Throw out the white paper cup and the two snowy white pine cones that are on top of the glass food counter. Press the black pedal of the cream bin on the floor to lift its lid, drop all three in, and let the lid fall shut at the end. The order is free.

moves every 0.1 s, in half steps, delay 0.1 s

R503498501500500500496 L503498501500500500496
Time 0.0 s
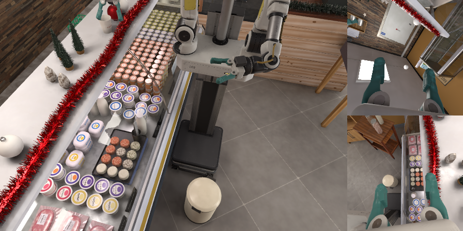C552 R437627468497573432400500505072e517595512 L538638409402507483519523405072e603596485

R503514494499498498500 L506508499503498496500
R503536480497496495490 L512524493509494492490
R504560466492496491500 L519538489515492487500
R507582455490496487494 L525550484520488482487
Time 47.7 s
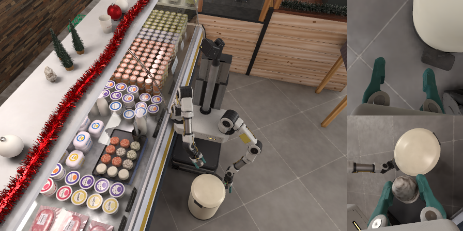C552 R553853421545586477421526444041e522756491 L618972422492592461420518558071e651853456

R499504503 Le502508499
hold
hold
hold
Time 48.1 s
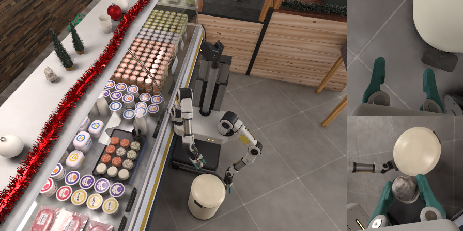C552 R553855421545586477421526444041e522759492 L618974422492592461420518558071e652855455

L494510497
L485524494
L480536493
L479540491
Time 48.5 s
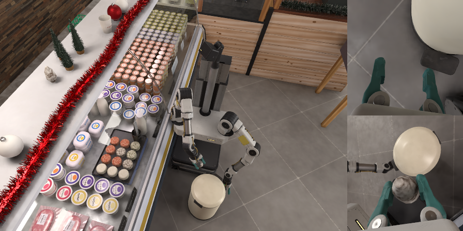C552 R553855421545586477421526444041e522759492 L616978421492592461420518558071e650858455

L483536491
L492528493
L496520497500498500500
L498516501
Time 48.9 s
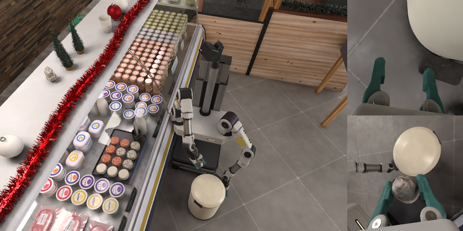C552 R553855421545586477421526444041e522759492 L613986420492592461420518558071e644865455

L501514502
L501514502
L500516500
L500516500
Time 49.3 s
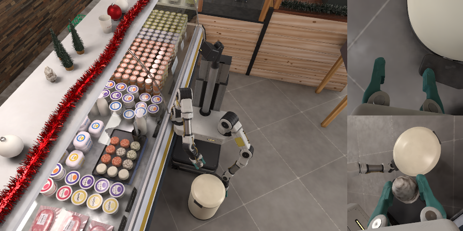C552 R553855421545586477421526444041e522759492 L614989420492592461420517557071e641868456

L500522500
L500526500
L500528500
L500526500
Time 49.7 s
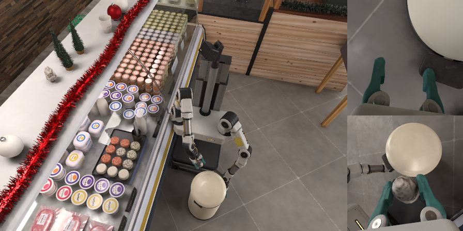C552 R553855421545586476421526444041e522759492 L614992420491592462420516557071e639871457

L500518500
R500498500 L500512500
hold
hold
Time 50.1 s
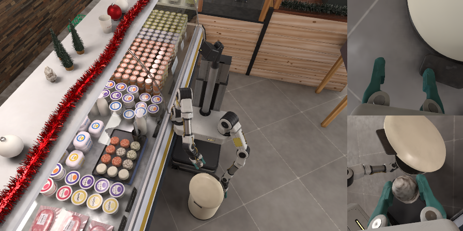C552 R553855421545586476421526444041e522760492 L613995420492592462420516557071e637873459

hold
L500502500
R506504503499498503500
R518514508499494503500
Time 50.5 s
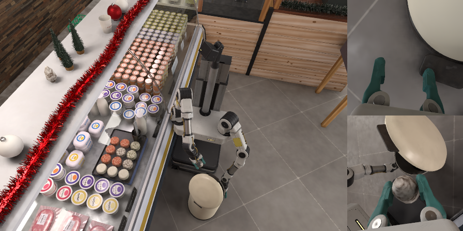C552 R553855421545586476421526444041e522759492 L613995420492592462420517557071e636874459

R534526515498490505500
R550538524496488509500
R560548526495486512500
R562552525493484513500
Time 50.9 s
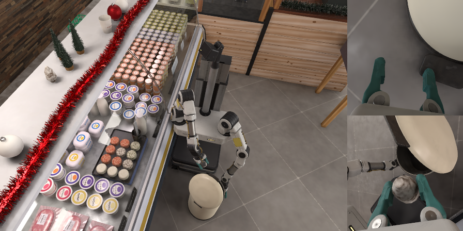C552 R562862424542588478425521437041e525761489 L613995420492592462420517557071e636874459

R559554519492484514500
R557558511488484516500
R553562500487486517500
R547568490484488516500
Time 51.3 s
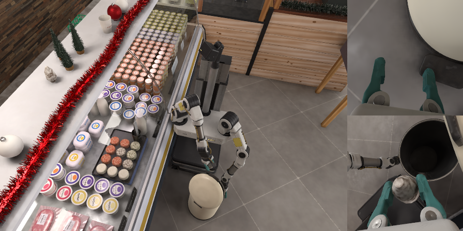C552 R575875427535591478431508428041e532765482 L613995420492592462420517557071e636874459

R537568477479490516500
R528568464476494518500
R516564454475496516500
R506562446473498517500
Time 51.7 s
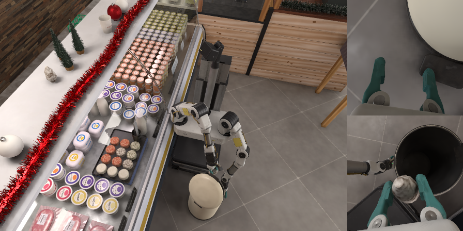C552 R582888422526591469436492424041e545775474 L613995420492592462420517557071e636874459

R499554445475500516500
R495544450477500513500
R493532463482500508500
R493522472486500508500
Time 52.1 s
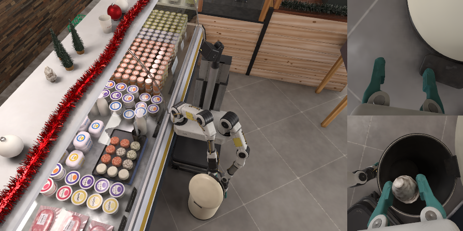C552 R582900411516587454439472426041e554787469 L613995420492592462420517557071e636874459

R496512481490500506500
R498504492
hold
hold
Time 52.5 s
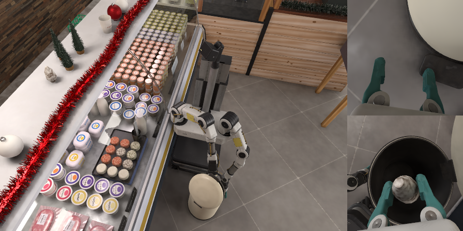C552 R582904407513584448440465428041e557792468 L613995420492592462420517557071e636874459

hold
hold
R499498498
hold
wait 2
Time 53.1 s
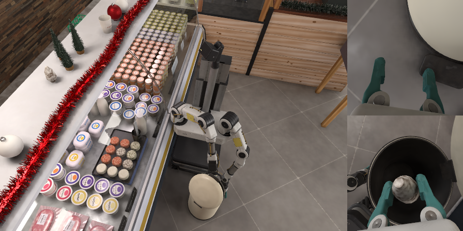C552 R582904407513584448440465428041e557792468 L613995420492592462420517557071e636874459

R500498500500500500531
hold
hold
hold
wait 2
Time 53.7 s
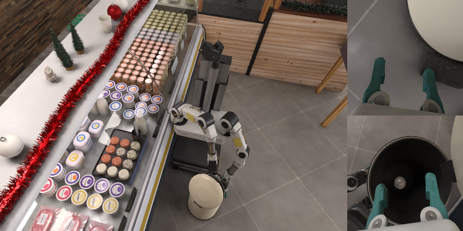C552 R582904407513584448440465428072e557792468 L613995420492592462420517557071e636874459

hold
hold
hold
R500492512503500496500
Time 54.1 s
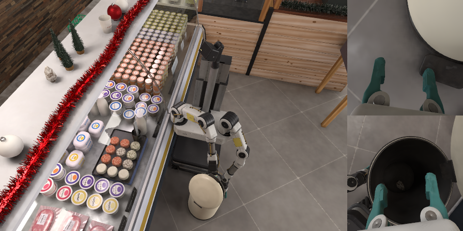C552 R582904407513584448440465428072e557792468 L613995420492592462420517557071e636874459

R500484521508502493500
R501474530512502493500
R505464536516500491500
R504452548520500486500
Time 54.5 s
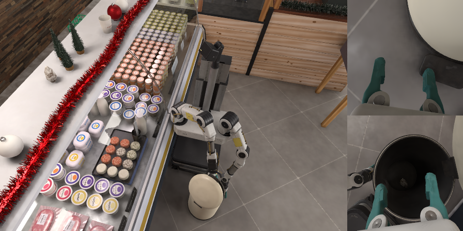C552 R582901411515586452438470427072e554788469 L613995420492592462420517557071e636874459

R499442556523500485500
R493434557524502482500
R485432550526504481500
R471430537524506482500
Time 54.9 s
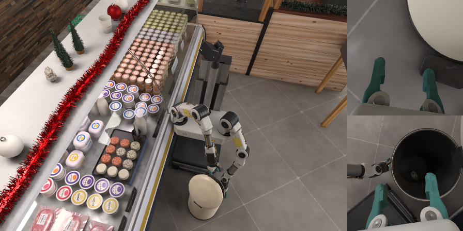C552 R582891420524590463436486424072e545776474 L613995420492592461420517557071e636874459

R461428524521510481500
R452430513518512483500e440458536
R447434504516512484500e446466535 L500498500
R441438492512514484500e458472535 L500494500499502498500
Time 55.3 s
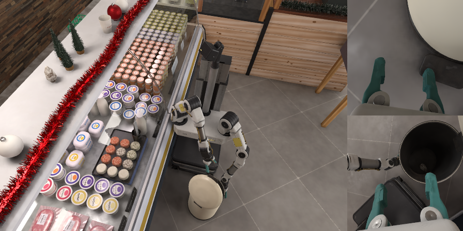C552 R576876427534591475431506428072e532766481 L613995420492592461420517557071e636874459

R438442484510516485500 L500488500498502497500
R435444479507516487500 L500482500
R436448476505516488500 L500478500
R447460479503514489500 L502478499e520484498
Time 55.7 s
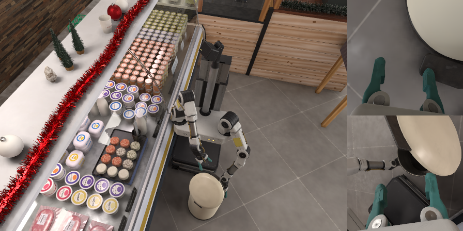C552 R562862424542588478425521438072e524760489 L613993420493592461420519558071e637872458

R460472486502510492500 L500478500
R477484492 L501472502
L504462503
L511450508
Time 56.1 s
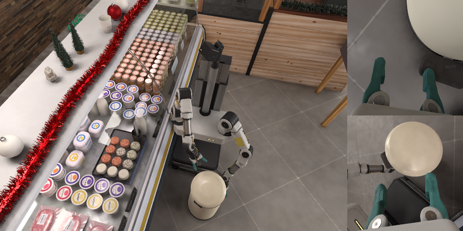C552 R553856421546586476422526444072e521759492 L613989420493592461420519558071e641868457

L519442513
L520448514
L518464511
L510480506
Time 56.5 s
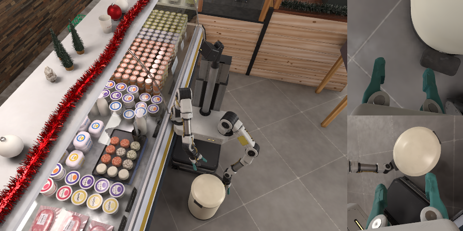C552 R553855421546586476422526444072e521759492 L617977422494592461420519558071e649858455

L504492503
hold
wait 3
L499498498
hold
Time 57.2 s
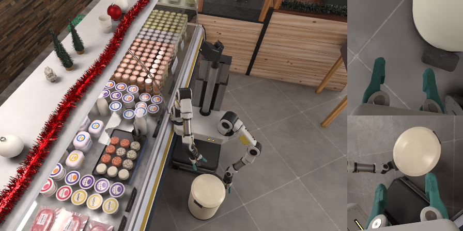C552 R553855421546586476422526444072e521759492 L618975423493592461420519558071e651856455

hold
hold
R498496501 L500496500
R498490501e500492500 L500490500e503494505
R501482502e500482500 L498480501e503486505
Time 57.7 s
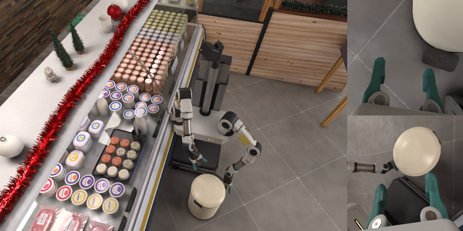C552 R553855421546586476422526444072e521759492 L618975423493592461421519558071e651856455

R501474502e499474498 L498472501e502476503
R499466503e499466498 L500466500e500468500
R498456501e500458500 L500458500e500458500
R498450501e500456504 L500450500e502452499
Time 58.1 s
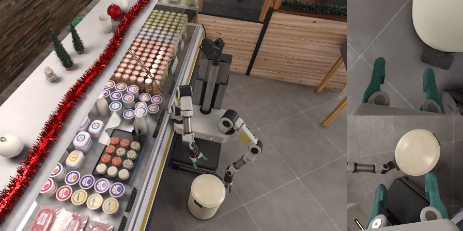C552 R553850421546586476422526444072e521754492 L618970423493592461420519558071e652851455

R498446501e499456507 L500446500e505448497
R499448503e498456505 L500448500e503450498
R499456503e500458500 L498454501e500456500
R498458501e502458499 L500456500e500458500
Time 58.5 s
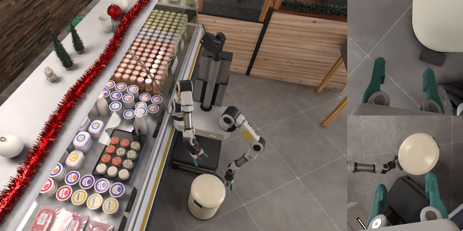C552 R553839421546586476422526444072e521745493 L618959423493592461420519558071e652840455

R498458501e500458500 L500458500e500458500
R501458502e499458498 L500458500e498460501
R501458502e500458500 L498458501e498460501
R498454501e501458502 L498454501e500456500
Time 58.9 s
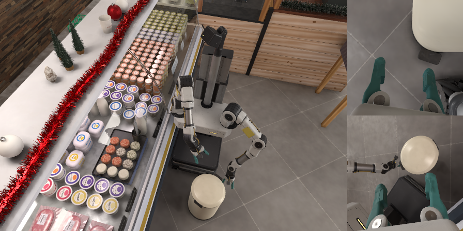C552 R553829421546586476422526444072e521736493 L618949423493592461420519558071e652831455

R498456501e500458500 L500456500e500458500
R499458503e499458498 L501458502e498460501
R499456503e500458500 L500456500e500458500
R498456501e500458500 L498456501e500458500
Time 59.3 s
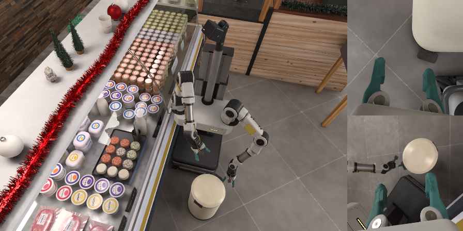C552 R553820421546586476422526444072e521727493 L618940423493592461420519558071e652822455

R498456501e500458500 L500456500e500458500
R499458503e500458500 L500458500e500458500
R499456503e500458500 L500456500e500458500
R498458501e500458500 L499458503e500460500
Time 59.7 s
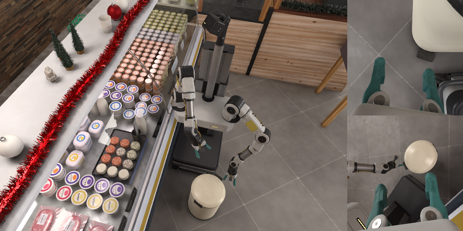C552 R553811421546586476422526444072e521718493 L618931423493592461420519558071e652813455

R498458501e500458500 L499456503e500458500
R499458503e500458500 L500456500e500458500
R499456503e500458500 L500456500e500458500
R499456503e500458500 L500456500e500458500
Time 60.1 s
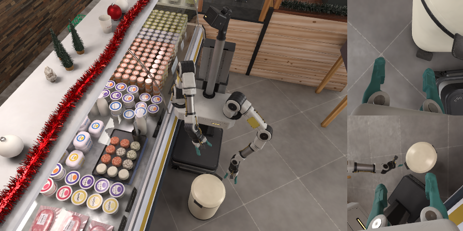C552 R553802421546586476422526444072e521709493 L618922423493592461420519558071e652804455

R498456501e500458500 L498456501e500458500
R498458501e500458500 L498458501e500460500
R499458503e500458500 L498458501e500460500
R499458503e500458500 L500456500e500458500
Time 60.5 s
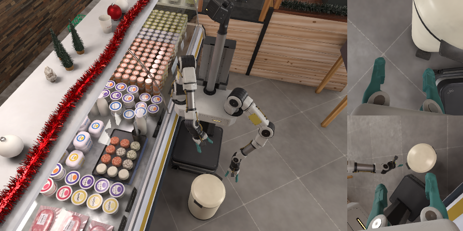C552 R553795421546586476422526444072e521700493 L618914423493592461420519558071e652795455

R499460503e501458497 L501458502e499460503
R498464501e501458493 L501466502e497466504
R499474503e501468493 L498476501e495476503
R499484503e501482497 L498484501e498484501
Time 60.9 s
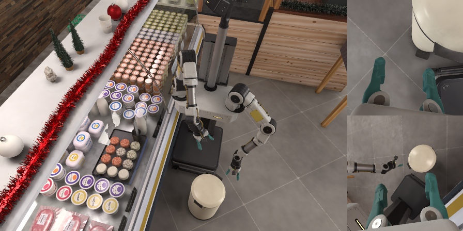C552 R553786421546586476422526444072e521691492 L618906423493592461420519558071e652787455

L498490501
hold
hold
hold
R498496501 L501496502
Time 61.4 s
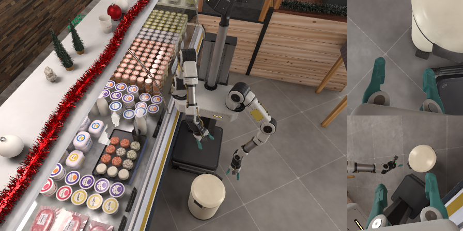C552 R553785421546586476422526444072e521689492 L618904423493592461420519558071e651785455

R498492501 L501492502
R499486503e500486500 L500486500e500488500
R499476503e499476498 L500476500e498478501
R497468504e499468498 L498468501e498470501
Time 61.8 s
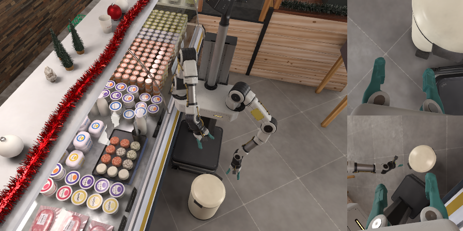C552 R553783421546586476422526444072e521688492 L618902423493592461420519558071e652784455

R497462504e500462500 L499460503e500462500
R499454503e501458502 L498452501e502454499
R499446503e501456506 L500446500e503450498
R498448501e498456505 L500448500e503452498
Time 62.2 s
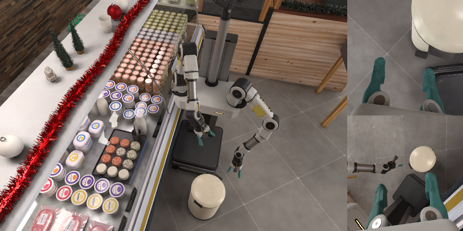C552 R553774421546586476422526444072e521680492 L618894423493592461420519558071e652776455

R499452503e499458503 L499452503e502454499
R499456503e500458500 L498456501e500456500
R499456503e500458500 L498456501e500458500
R498458501e499458498 L498458501e500460500
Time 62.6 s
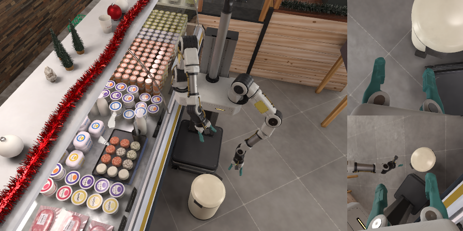C552 R553764421546586476422526444072e521670493 L618884423493592461420519558071e652766455

R498458501e500460500 L501458502e500458500
R497458504e500460500 L500458500e500460500
R497456504e501458502 L498456501e500458500
R499456503e500458500 L498456501e500458500
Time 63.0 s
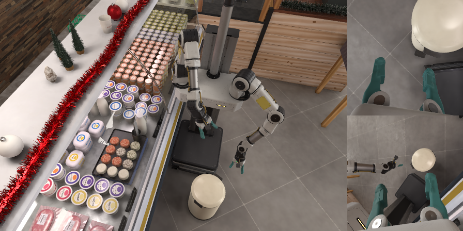C552 R553755421546586476422526444072e521662493 L618875423493592461420519558071e652757455

R499458503e499458498 L499458503e500458500
R498456501e500458500 L501456502e500458500
R498456501e500458500 L498456501e500458500
R499456503e500458500 L498454501e500456500
